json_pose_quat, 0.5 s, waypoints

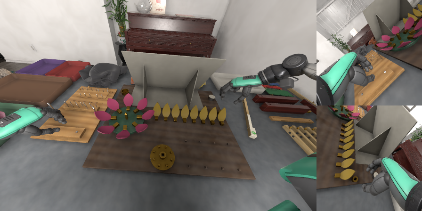R 434 -492 108, 0 0 -100, 78 63 0, 42, tips 15 18 124, 24 75 126, 6 76 125, -10 40 66, -21 39 60. L 489 238 80, 33 -26 -91, -71 56 -42, 15, tips 15 -31 125, 21 -62 126, 4 -62 126, -12 -62 122, -28 -65 109. Base. Camera 173 -27 428, 66 -25 -70, -29 -95 6
{"right": {"position": [0.434, -0.492, 0.108], "rotation": [0.001, 0.429, 0.903, -0.002], "gripper": 0.042, "thumb": [0.015, 0.018, 0.124], "index": [0.024, 0.075, 0.126], "middle": [0.006, 0.076, 0.125], "ring": [-0.010, 0.040, 0.066], "little": [-0.021, 0.039, 0.060]}, "left": {"position": [0.489, 0.238, 0.080], "rotation": [0.097, -0.428, 0.878, -0.192], "gripper": 0.015, "thumb": [0.015, -0.031, 0.125], "index": [0.021, -0.062, 0.126], "middle": [0.004, -0.062, 0.126], "ring": [-0.012, -0.062, 0.122], "little": [-0.028, -0.065, 0.109]}, "base": [0.000, 0.000, 0.000]}

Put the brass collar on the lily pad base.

{"right": {"position": [0.423, -0.479, 0.029]}, "left": {"position": [0.488, 0.238, 0.080], "thumb": [0.015, -0.032, 0.125], "middle": [0.004, -0.062, 0.125]}}
